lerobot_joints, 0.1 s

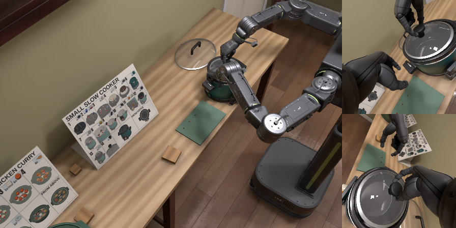R joints 99 -1 -91 71 90 -56 14, 528 186 209, 0 -1 -100, 49 87 0, 12, tips -1 22 105, 27 56 105, 5 37 58, -8 33 53, -18 33 48. L joints 83 79 -72 110 89 -64 7, 503 331 200, 0 -1 -100, -91 42 0, 22, tips 13 -15 105, 13 -63 105, 5 -36 62, -8 -34 55, -18 -33 50. Torso joints 732. Base. Camera 31 1332 1399, 36 -49 -80, -81 -59 0
{"right_j1.pos": 99.4, "right_j2.pos": -1.4, "right_j3.pos": -90.5, "right_j4.pos": 70.7, "right_j5.pos": 90.3, "right_j6.pos": -56.4, "right_j7.pos": 13.9, "right_grip.pos": 15, "right_thumb_x.pos": -1.4, "right_thumb_y.pos": 22.0, "right_thumb_z.pos": 104.9, "right_index_x.pos": 26.7, "right_index_y.pos": 55.5, "right_index_z.pos": 105.3, "right_middle_x.pos": 5.3, "right_middle_y.pos": 37.4, "right_middle_z.pos": 58.3, "right_ring_x.pos": -8.1, "right_ring_y.pos": 33.2, "right_ring_z.pos": 52.6, "right_little_x.pos": -18.2, "right_little_y.pos": 33.1, "right_little_z.pos": 47.8, "left_j1.pos": 83.5, "left_j2.pos": 78.7, "left_j3.pos": -72.3, "left_j4.pos": 110.0, "left_j5.pos": 88.5, "left_j6.pos": -64.0, "left_j7.pos": 7.1, "left_grip.pos": 27, "left_thumb_x.pos": 12.8, "left_thumb_y.pos": -15.1, "left_thumb_z.pos": 104.5, "left_index_x.pos": 12.6, "left_index_y.pos": -62.9, "left_index_z.pos": 105.4, "left_middle_x.pos": 5.4, "left_middle_y.pos": -36.5, "left_middle_z.pos": 62.4, "left_ring_x.pos": -8.4, "left_ring_y.pos": -34.3, "left_ring_z.pos": 55.2, "left_little_x.pos": -18.2, "left_little_y.pos": -33.0, "left_little_z.pos": 50.3, "t1.pos": 731.7, "forward.pos": 0.0, "left.pos": 0.0, "turn_left.pos": 0.0}

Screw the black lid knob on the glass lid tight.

{"right_j1.pos": 99.4, "right_j2.pos": -1.5, "right_j3.pos": -90.6, "right_j4.pos": 70.8, "right_j5.pos": 90.2, "right_j6.pos": -56.4, "right_j7.pos": 14.0, "right_grip.pos": 0, "right_thumb_x.pos": 13.6, "right_thumb_y.pos": 35.0, "right_thumb_z.pos": 101.9, "right_index_x.pos": 18.7, "right_index_y.pos": 43.5, "right_index_z.pos": 100.3, "right_middle_x.pos": 5.3, "right_middle_y.pos": 37.4, "right_middle_z.pos": 57.6, "right_ring_x.pos": -8.2, "right_ring_y.pos": 33.2, "right_ring_z.pos": 52.6, "right_little_x.pos": -18.1, "right_little_y.pos": 33.1, "right_little_z.pos": 47.9, "left_j1.pos": 83.5, "left_j2.pos": 78.7, "left_j3.pos": -72.3, "left_j4.pos": 110.0, "left_j5.pos": 88.5, "left_j6.pos": -64.1, "left_j7.pos": 7.2, "left_grip.pos": 27, "left_thumb_x.pos": 12.1, "left_thumb_y.pos": -15.0, "left_thumb_z.pos": 104.5, "left_index_x.pos": 12.6, "left_index_y.pos": -63.2, "left_index_z.pos": 105.4, "left_middle_x.pos": 5.4, "left_middle_y.pos": -36.5, "left_middle_z.pos": 62.6, "left_ring_x.pos": -8.5, "left_ring_y.pos": -34.3, "left_ring_z.pos": 55.1, "left_little_x.pos": -18.0, "left_little_y.pos": -33.0, "left_little_z.pos": 50.4, "t1.pos": 731.6, "forward.pos": 0.0, "left.pos": -0.1, "turn_left.pos": 0.0}
